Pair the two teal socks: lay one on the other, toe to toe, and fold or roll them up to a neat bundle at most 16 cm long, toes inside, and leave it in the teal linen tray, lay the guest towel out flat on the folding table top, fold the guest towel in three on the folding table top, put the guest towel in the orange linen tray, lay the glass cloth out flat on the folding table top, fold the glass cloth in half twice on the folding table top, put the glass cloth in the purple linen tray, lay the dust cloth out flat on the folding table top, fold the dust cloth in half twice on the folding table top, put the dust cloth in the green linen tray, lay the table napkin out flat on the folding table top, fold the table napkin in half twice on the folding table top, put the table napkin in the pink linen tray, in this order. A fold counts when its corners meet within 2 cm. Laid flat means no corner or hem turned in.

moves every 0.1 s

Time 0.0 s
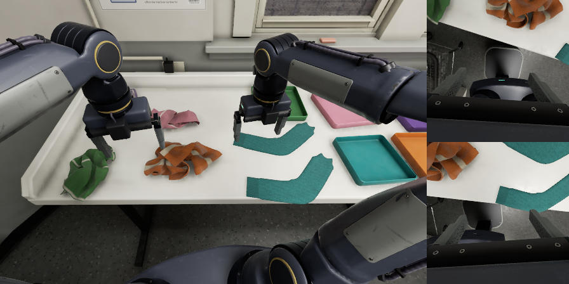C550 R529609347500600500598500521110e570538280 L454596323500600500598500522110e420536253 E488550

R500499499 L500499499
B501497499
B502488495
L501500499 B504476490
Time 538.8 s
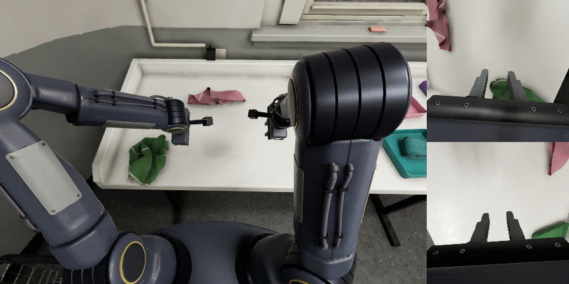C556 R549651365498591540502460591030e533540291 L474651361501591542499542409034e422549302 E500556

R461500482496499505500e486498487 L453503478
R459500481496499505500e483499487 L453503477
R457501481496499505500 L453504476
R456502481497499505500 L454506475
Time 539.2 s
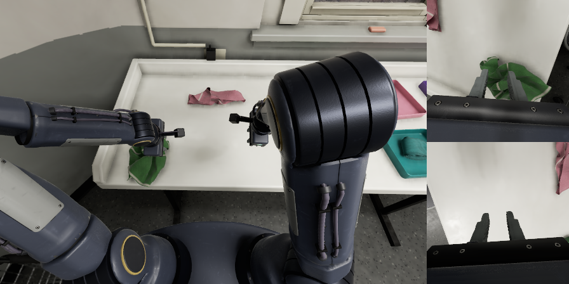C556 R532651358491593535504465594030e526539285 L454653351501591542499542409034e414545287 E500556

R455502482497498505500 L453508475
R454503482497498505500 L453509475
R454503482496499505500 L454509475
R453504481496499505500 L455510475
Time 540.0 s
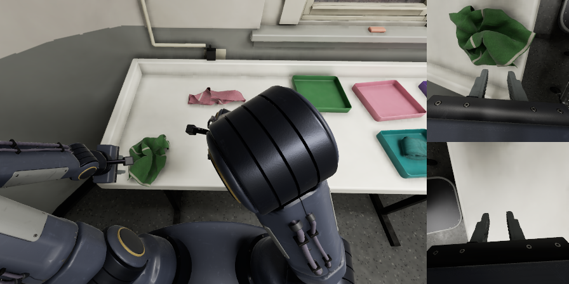C556 R496655345479594526505474596030e512542276 L419661333501591542499542409034e411541268 E500556

R496500497
hold
hold
hold
hold
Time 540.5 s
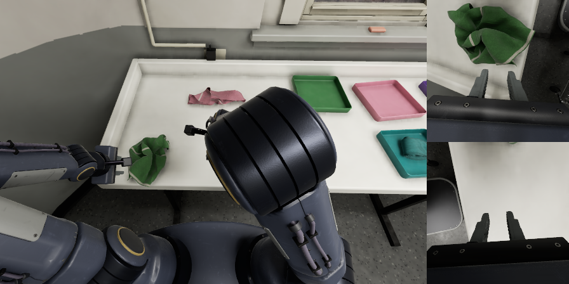C556 R495655345479594526505474596030e512542276 L419661332501591542499542409034e411541268 E500556

R502499499 L502499499
R504500499
L502500499
hold
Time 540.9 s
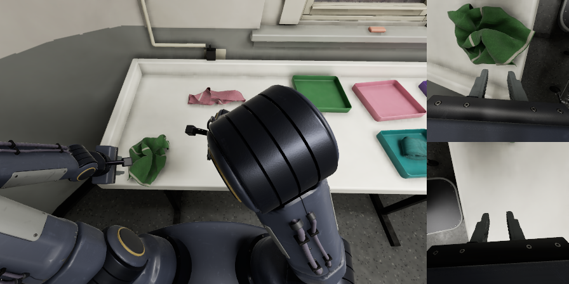C556 R496655345479594526505474596030e512542276 L419661333501591542499542409034e411541268 E500556

hold
hold
B498501500
B488504499
B474508498
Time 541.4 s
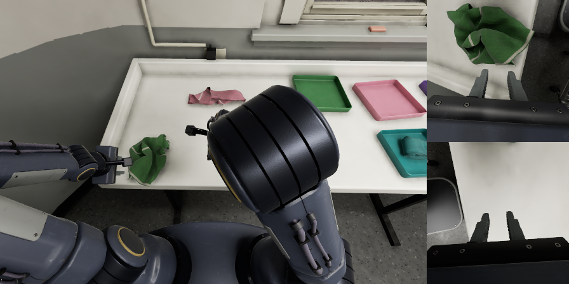C556 R496655344479594526505474597030e512542275 L419661332501591542499542409034e410541267 E500556

B459512497
B449515497
B444516496
B447516496
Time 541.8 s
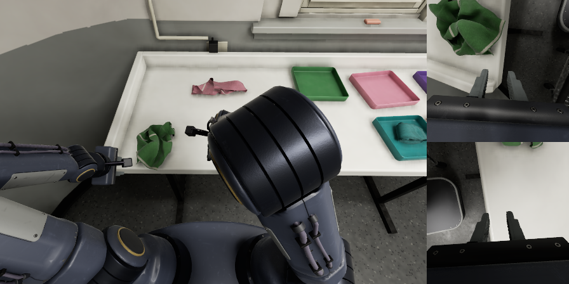C556 R496655344479594527504474596030e512542276 L419661332501591542499542409034e411541268 E500556

B453514497
B463511498
B478506499
hold
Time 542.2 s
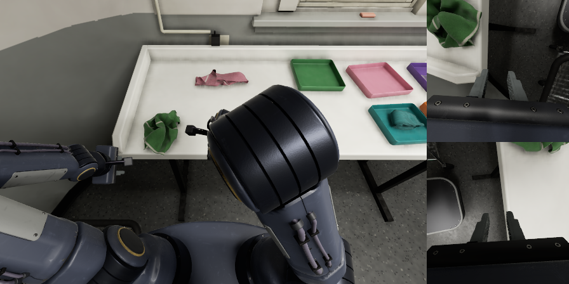C556 R496655345479594527505474596030e513542278 L419661333501591542499542409034e411541270 E500556

hold
hold
hold
hold
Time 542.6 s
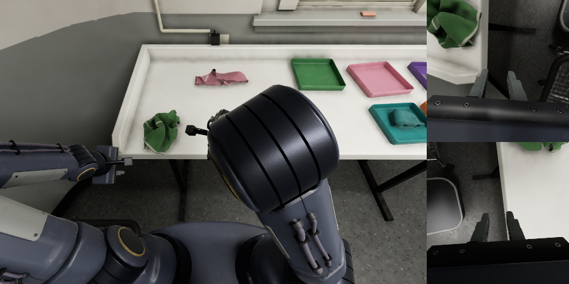C556 R496655345479594526505474596030e512542276 L419661332501591542499542409034e411541268 E500556

hold
hold
hold
R493499499503499499504 L498499501503501500500
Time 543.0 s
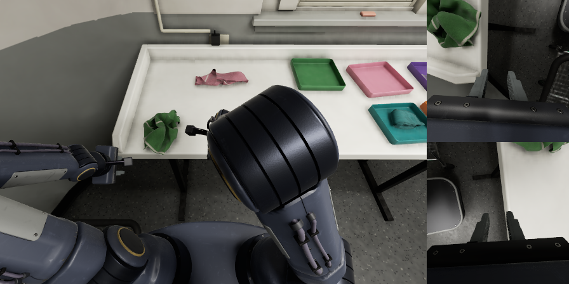C556 R496655345479594526505474596030e512542276 L419661333501591542499542409034e411541268 E500556

R485501499506498498500 L497499501505502500500e496502498
R479503498508497498500 L498502500505503500500e486507495
R480505499508497498500 L498503502506502499500e475513491
R480506499508497498500 L497503504507502499500e470517490
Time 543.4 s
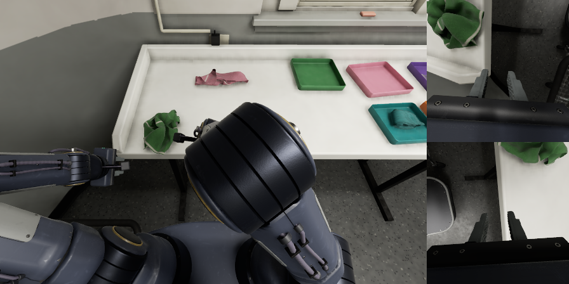C556 R487657345481591536500464593034e507544273 L417662334503587549496549413034e405544267 E500556

R479507500508497498500 L498503506508503499500e469520488
R475510500510496497500 L499505508509504500500e460530485
R468514500513495496504 L498507511511504499500e450544480
R465516500515494495500 L497509512513504499500e447554476
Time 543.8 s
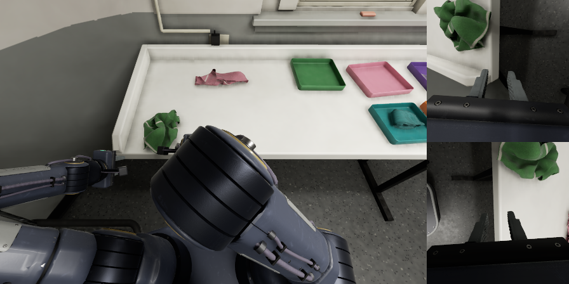C556 R477661345482587546493452588034e499549270 L416665337507581558493558419034e389555260 E500556

R466518501515494496500 L498510513513505499500e451561476
R468518502515494496500 L501510514513505499500e458566477
R470519503515494496500 L502511516513505499500e465569478
R471521504514495499500 L503513516513505498500e472573478
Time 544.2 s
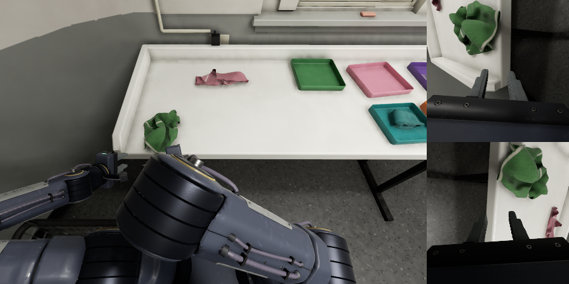C556 R462670346483575564481433572038e489559269 L416670344514567573488574434034e372581251 E500556

R471524507514495502500 L504515518514507497500e479580476
R474525513513495504503 L506516520514508497500e487583478
R475527515512495504500 L509518521513508497500
R481523514509495504500 L509515517511506497500
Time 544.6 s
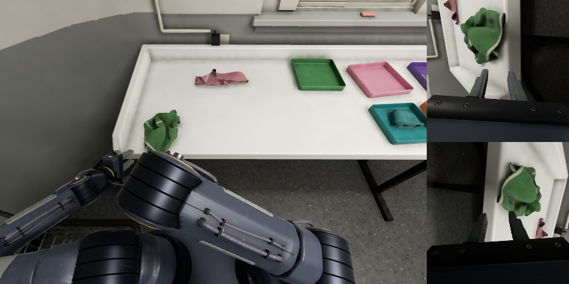C556 R451681352475561575481421558038e481572278 L419677353524552582486586450034e366614243 E500556

R488517509507496503500 L508511512508504498500
R496507505504498502503 L505504506
R499502501501500501496
R501499500500500500500
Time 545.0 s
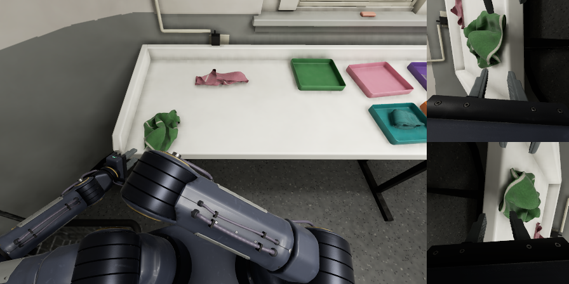C556 R449684354472557577481418554041e479578282 L420679355527547584485588455034e367626242 E500556

hold
hold
hold
hold
R503499498 L501502499498499501505e500500503
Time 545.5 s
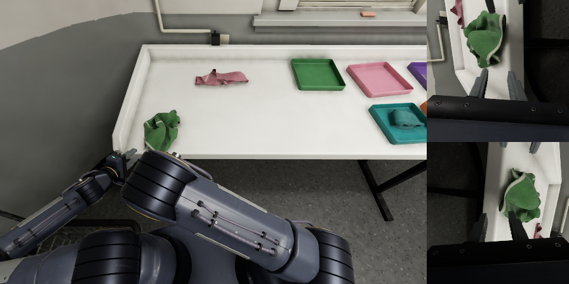C556 R449684354472557577480418554037e479578282 L420679355527547584486588455034e367625242 E500556

R504498497 L501504500494498502514e498495509
R506497496 L502506501490496503500e497490518
R507496496 L502508501488495503523e497487524
R508496495 L503509502486495503500e497484530
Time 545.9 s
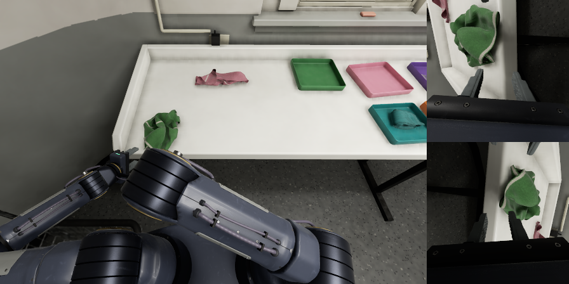C556 R451684353472557577481418554037e480577282 L420682356521558579485581444050e366623249 E500556

R509496495 L503509503486495503514e499481535
R511495495500501501500 L503508504486495504500
R512494494 L503508505487495504500
R513493494 L503508507490496503500
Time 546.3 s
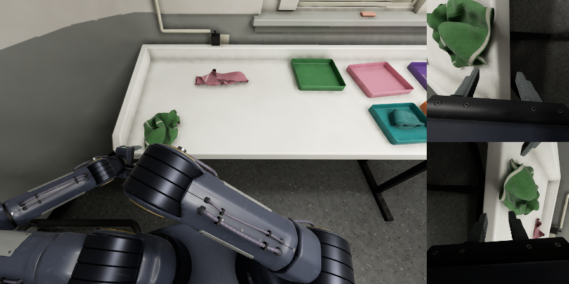C556 R455682350472557577482418554037e481574282 L421687358512575566487567427064e366615263 E500556

R515493494 L503508509493497501500
R516492495e505492499 L503508510494497501500
R516491496 L503507510494498501500
R516491496 L504506510495499501500
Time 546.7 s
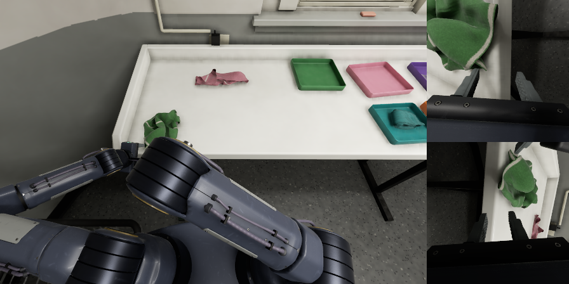C556 R461678349472557577482418554037e484570282 L422690363509580559488560421064e367613274 E500556

R516491497 L503504509496499501500
R513492498 L502503506
R509494498 L501502503
L501501501
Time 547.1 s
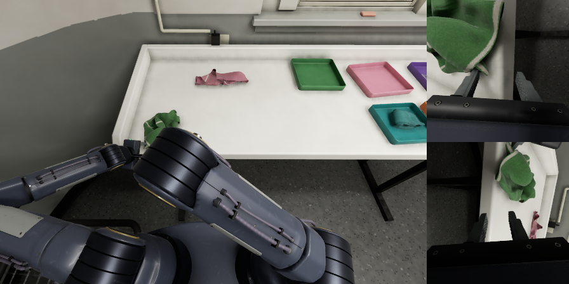C556 R466676348472557577482418554037e487566284 L422692365508582557489558419064e369612279 E500556

hold
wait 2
L501500499
L501502499
L501503499
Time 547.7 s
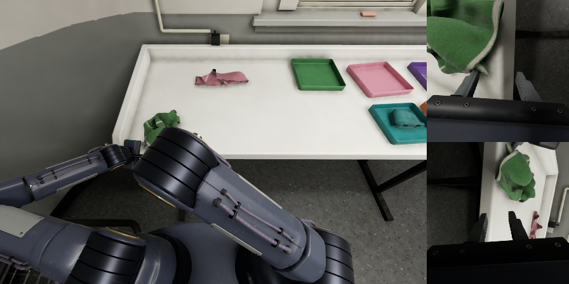C556 R466676348472557577482418554037e487566284 L422692365508582557489558419064e369613279 E500556

L501504499
L501503499
hold
L501501498
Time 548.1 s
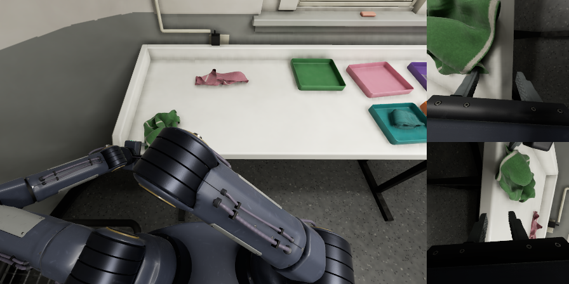C556 R466676348472557577482418554037e487566284 L422694365508582557488558419065e369614279 E500556

L500501496499500500500
L500501493
L499501490
L499501488
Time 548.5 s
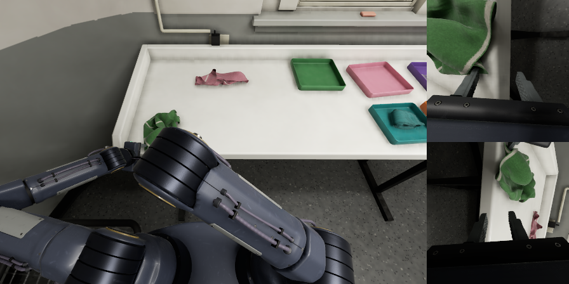C556 R466676348472557577482418554037e487566284 L422694364509582557489558419065e368614278 E500556

L499501488
L499501488
L499501487
L499501488
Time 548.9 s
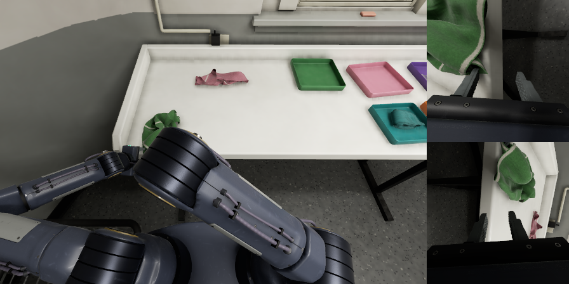C556 R466676348472557577482418554037e487566284 L422694359509582557489558419065e367614274 E500556

L499501490
L499501492
L500501493
hold
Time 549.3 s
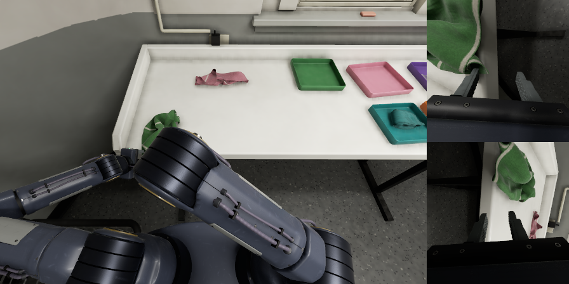C556 R466676348472557577482418554037e487566284 L421694356509582557489558419065e367613272 E500556

hold
hold
L501500499501500500492
L501499501503500500500
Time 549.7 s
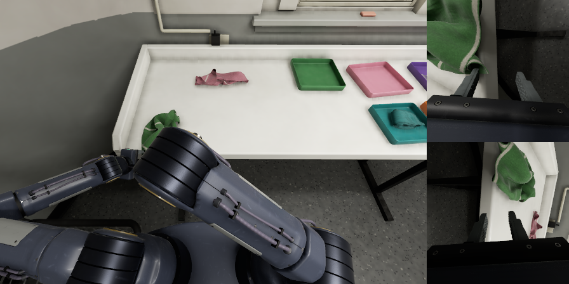C556 R466676348472557577482418554037e487566284 L421694356509581558489559420065e367614271 E500556

R501499499 L502498504505500500500
L503496505507500499500
L503496505508500499492
L502495505508501499500
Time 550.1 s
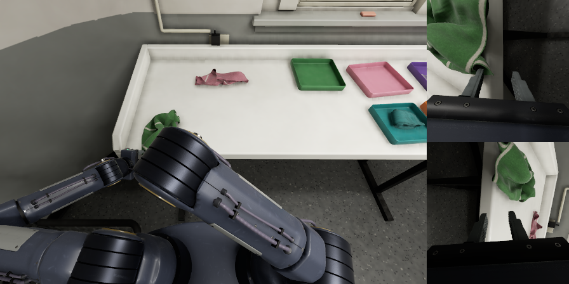C556 R466676348472557577482418554037e487566284 L422693358510575566489567426049e366620267 E500556

L502496504508502499492
L501496503508502499500
L502495502508502499492e501519482
L502493502508503499500e502521480
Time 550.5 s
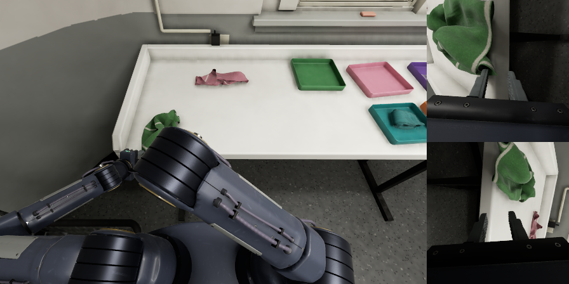C556 R466676348472557577482418554037e487566284 L422691360513568573488574433033e366627261 E500556

L502493501508503499492e503519481
L502493501507503499500e503516483
L502494501505502499492e503513488
L501495501e502510492
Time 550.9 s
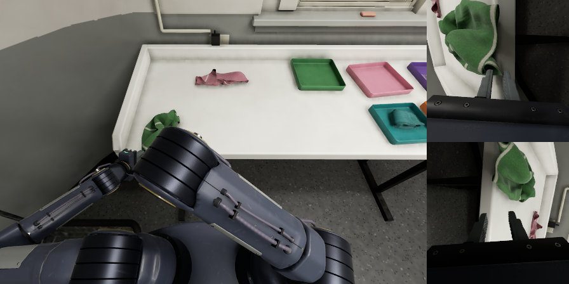C556 R466676348472557577482418554037e487566284 L423689361517560578487580441017e367634255 E500556

L501497500501500499493e501505496
Le501502498
L501499499500500500496
hold
